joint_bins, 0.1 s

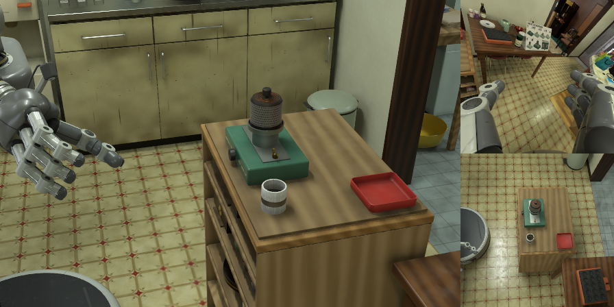R joints 53 24 -45 141 -31 -75 117, 186 -534 314, 56 -73 -40, -63 -69 37, 126, tips 0 -77 176, 30 72 178, 0 72 178, -30 72 178. Torso joints 834. Camera 64 -1343 803, 36 78 -51, 91 -42 0

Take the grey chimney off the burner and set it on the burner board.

119 124 132 128 128 139 127 195 128 130 128 128 125 128 128 125 128 128 125 128 128
